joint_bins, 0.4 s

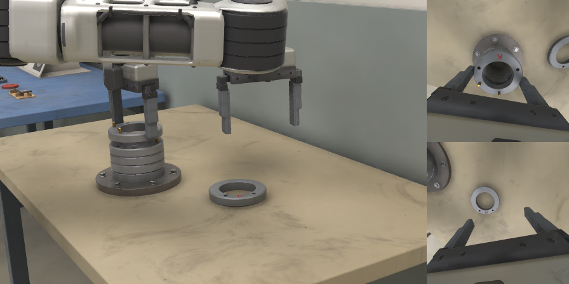R joints 83 45 -80 96 -95 95 -18, 471 -209 132, 0 -1 -100, 93 -37 0, 110. L joints 93 18 -98 109 -89 83 -86, 354 9 108, 0 0 -100, 4 -100 0, 99. Torso joints 436. Base. Camera -257 -1039 420, 58 77 -28, 79 -61 -4

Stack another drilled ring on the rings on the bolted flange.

128 128 128 128 128 128 128 255 126 127 126 127 126 127 128 207 128 128 128 128
